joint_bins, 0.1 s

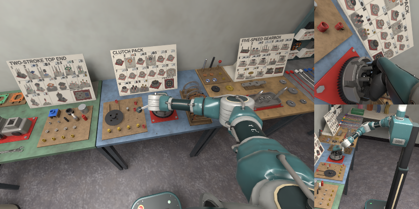R joints 59 30 -91 83 18 -74 65, 604 -151 854, 0 -42 -91, 100 -1 1, 4, tips 17 33 106, 18 61 108, 6 43 74, -10 40 66, -21 39 60. Torso joints 811. Base. Head -11 53. Camera 127 -17 1524, 59 -11 -80, -19 -98 0

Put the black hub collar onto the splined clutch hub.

129 129 129 131 129 126 127 12 128 128 128 128 128 128 128 128 128 128 128 128 128 128 128 128 128 128 128 128 128
